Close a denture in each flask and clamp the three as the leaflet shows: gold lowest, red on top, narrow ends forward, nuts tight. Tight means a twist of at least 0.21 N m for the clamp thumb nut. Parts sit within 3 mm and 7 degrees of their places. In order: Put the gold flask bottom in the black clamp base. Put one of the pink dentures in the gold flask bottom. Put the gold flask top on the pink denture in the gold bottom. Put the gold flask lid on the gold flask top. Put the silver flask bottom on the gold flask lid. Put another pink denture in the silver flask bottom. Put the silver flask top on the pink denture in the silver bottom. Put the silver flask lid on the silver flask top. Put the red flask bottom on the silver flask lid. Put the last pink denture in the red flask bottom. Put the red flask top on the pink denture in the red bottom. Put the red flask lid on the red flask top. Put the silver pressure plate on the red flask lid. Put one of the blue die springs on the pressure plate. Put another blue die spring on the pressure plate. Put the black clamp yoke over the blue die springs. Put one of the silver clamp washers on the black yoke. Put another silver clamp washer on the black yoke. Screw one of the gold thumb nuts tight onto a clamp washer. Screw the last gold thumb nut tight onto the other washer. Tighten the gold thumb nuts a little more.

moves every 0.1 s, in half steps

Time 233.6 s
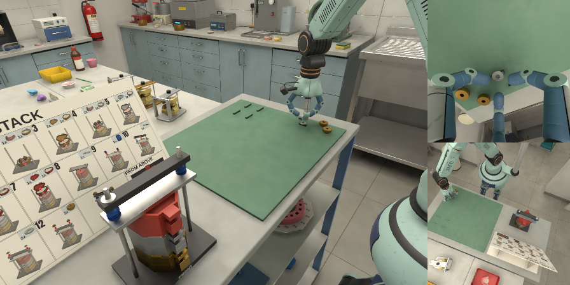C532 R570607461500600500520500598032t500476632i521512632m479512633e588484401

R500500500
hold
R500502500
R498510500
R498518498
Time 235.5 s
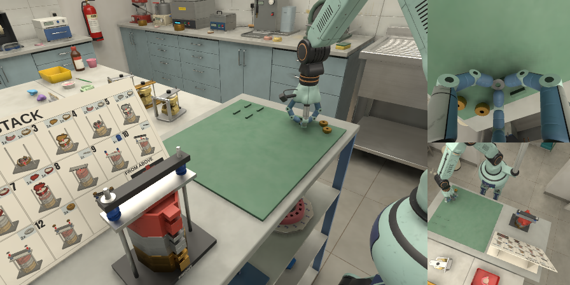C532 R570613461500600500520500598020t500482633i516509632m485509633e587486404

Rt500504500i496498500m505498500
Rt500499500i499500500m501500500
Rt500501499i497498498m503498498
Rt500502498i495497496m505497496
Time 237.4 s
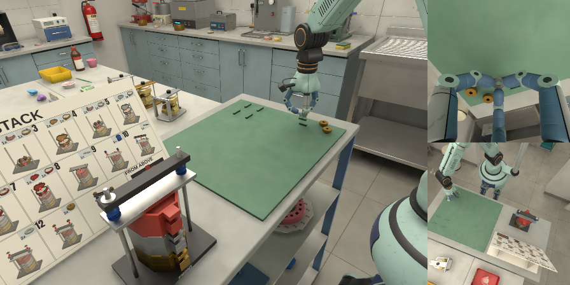C532 R564600453500600500503500600016t500483632i514508632m487507632e588479393

R441462424500450500500i497498499m503499499
R439464422498448500500
R437464422498448500500t500503499i496498498m504498498
R437464422498448500500
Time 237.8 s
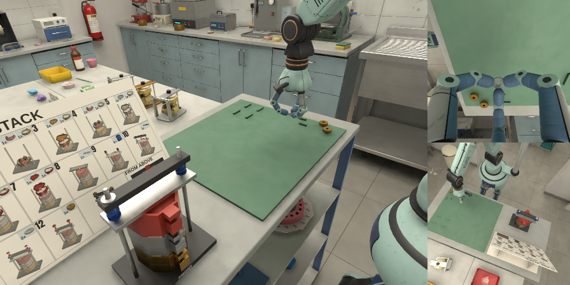C532 R551591436501600501464500593016t500483632i514508633m487507632e588474380

R437466422498448500500
R435464421498448502500
R437464422498448502500
R435464421498446502500
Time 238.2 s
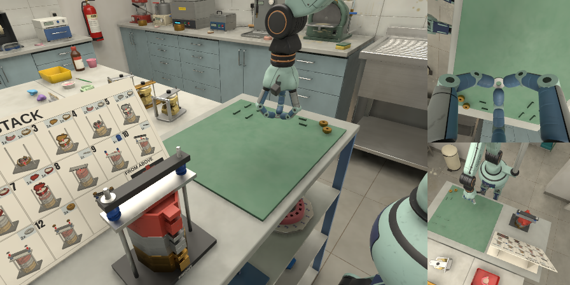C532 R537583419500600501431500572016t500483632i514508633m487507632e589471371

R435464423498448500500
R433464423498448500500
R431466421498448502500
R431466419498448502500
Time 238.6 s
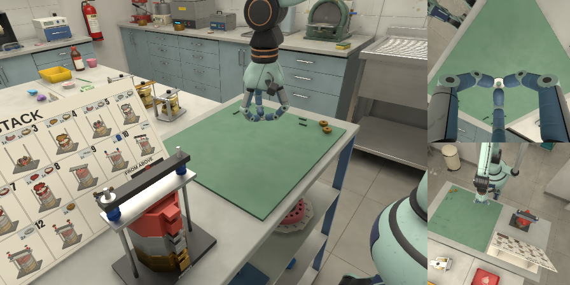C532 R523576402500600501408500540016t500483632i514508633m487507632e589470366

R433466419498448500500
R433466419498446500500
R433466419498446500500
R437466422498448502500
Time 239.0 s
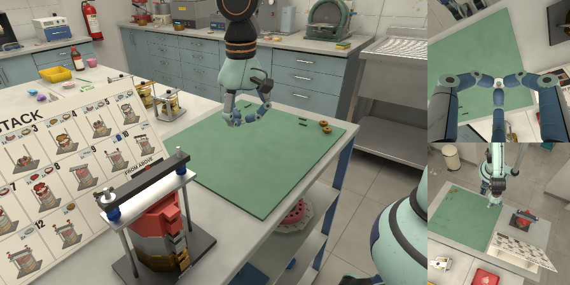C532 R509568384501600501400501501016t500483632i514508633m487507632e585470363

R437464422498448502500
R439464422498448500500
R439464420498448500500
R441466422498448500500
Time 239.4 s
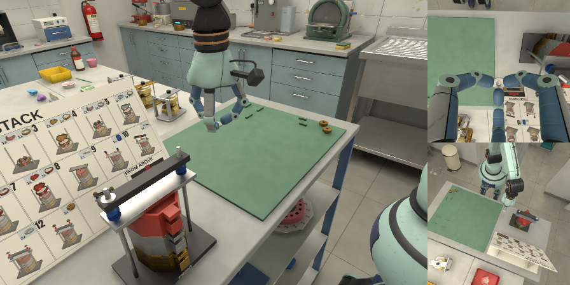C532 R495560367501600501408501462016t500483632i514508633m487507632e578472361

R441466424498448502500
R444474431498454502500
R449484439498460500500
R463502457498472500500
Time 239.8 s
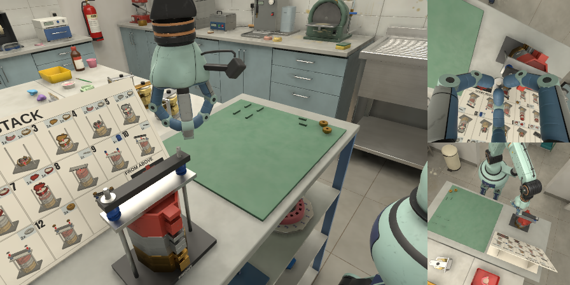C532 R483554352501600500427501432016t500483632i514508633m487507632e568477356

R479518475498482502500
R491518489500490502500t500502498i497498498m503498498
R497512496i498498499m502499499
hold
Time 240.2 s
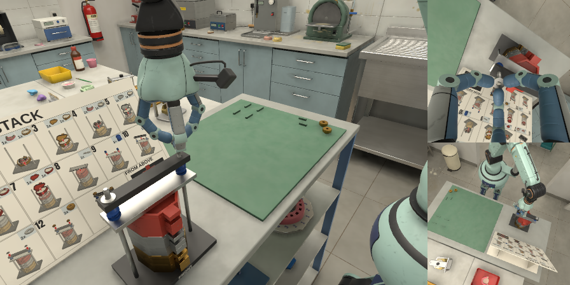C532 R480557348500600500433500426016t500483632i514508633m487507632e565478355

hold
Rt500501499
hold
hold
R500504500
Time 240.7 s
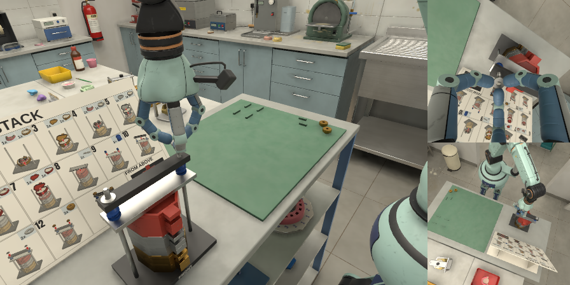C532 R480557348500600500433500426016t500483632i515508633m487507633e565478355

R500506502500498502500
R500508502
R502508500
R502510498
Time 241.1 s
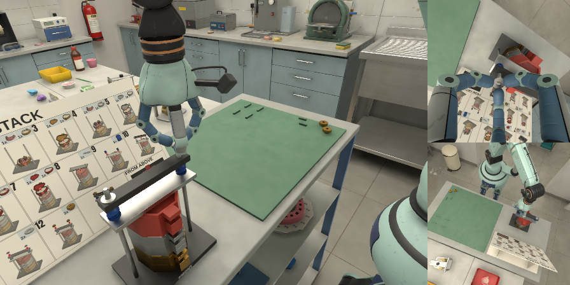C532 R480559348499600500434499425016t500483632i515508633m487507633e565478355

R500512500
R500512500
R500510500i497499498
R500510500
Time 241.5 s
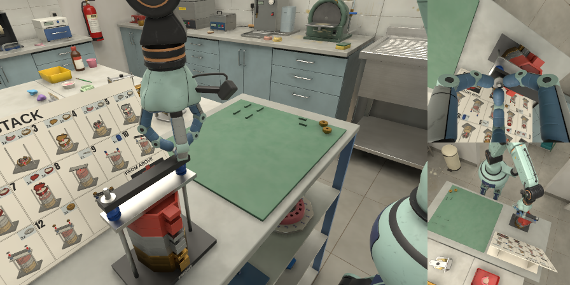C532 R480561348499600500434499425016t500483631i515508633m487507633e565478355

R500510500
R500512500m502498498
R500512500
R500508502
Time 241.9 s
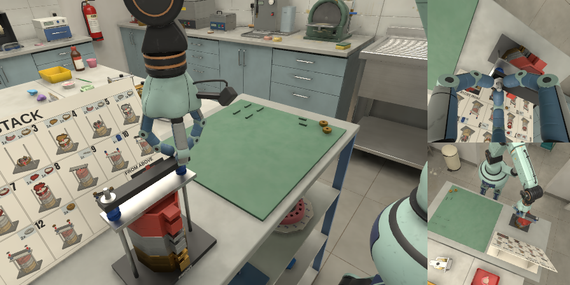C532 R480564348499600500434499425016t500483632i514508633m487507632e564479355

hold
hold
Rt500501500m502499499
Rt500495505i505503506m494503507
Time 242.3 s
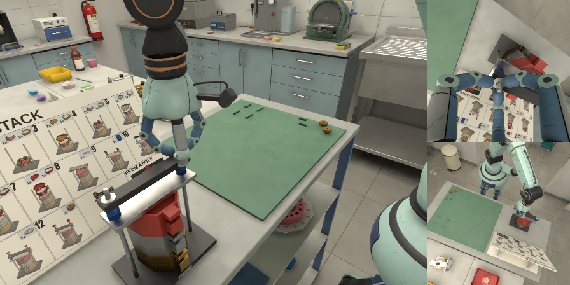C532 R480564348499600500434499425016t500483631i515508633m487507632e564479355

Rt500472517i524514516m475515517
Rt500450517i542524518m458525518
Rt500445510i545526514m452528514
Rt500464500i545526509m465521500
